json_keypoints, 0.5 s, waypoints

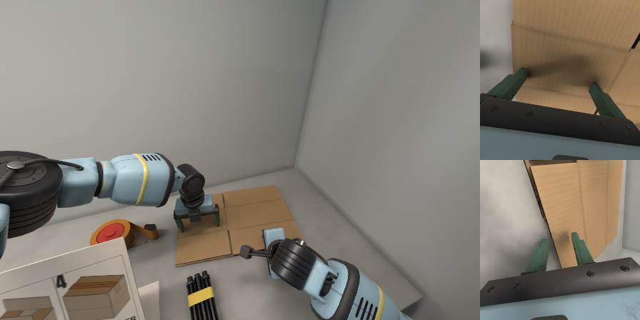R 508 -82 829, 64 11 -76, 75 14 65, 40. L 584 136 822, 1 -3 -100, 16 -99 4, 110. Base. Head 0 34. Camera 185 0 1364, 83 0 -56, 0 -100 0
{"right": {"points": [431.2, -96.1, 920.4, 485.2, -86.6, 809.5, 530.0, -78.3, 848.2]}, "left": {"points": [582.5, 140.0, 941.8, 594.5, 71.8, 824.2, 573.8, 200.0, 819.6]}, "base": [0.0, 0.0, 0.000], "head": [-0.001, 0.599]}

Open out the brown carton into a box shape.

{"right": {"points": [453.9, -92.6, 924.3, 497.9, -84.5, 809.1, 545.9, -75.7, 843.5]}, "left": {"points": [582.1, 140.0, 935.9, 593.6, 71.9, 818.2, 572.8, 200.2, 813.7]}, "head": [-0.002, 0.600]}
